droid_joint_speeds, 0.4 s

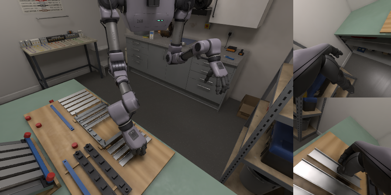R joints 15 0 76 21 -60 -36, 551 -214 30, 0 0 -100, 86 51 0, 11, tips 15 34 125, 22 60 126, 5 60 126, -11 40 66, -27 38 59. L joints -5 -4 131 -3 -89 -2, 410 260 214, 0 0 -100, -100 0 0, 96, tips 15 12 123, 26 -105 124, 5 -106 125, -16 -106 122, -40 -102 103. Torso joints 655. Base. Camera 933 -315 634, -76 27 -60, 32 95 2

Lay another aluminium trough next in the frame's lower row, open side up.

[0.00, 0.00, -0.02, 0.00, 0.02, -0.01, 0.96, 0.000, 0.009, 0.000, 0.000, -0.013, 0.000, 0.000, -0.010, 0.000, 0.000, 0.000, 0.000, 0.000, 0.000, 0.000, 0.00, 0.00, 0.00, 0.00, 0.00, 0.00, 0.00, 0.000, 0.000, 0.000, 0.000, 0.000, 0.000, 0.000, 0.000, 0.000, 0.000, 0.000, 0.000, 0.000, 0.000, 0.000, 0.000, 0.000, 0.000, 0.000]
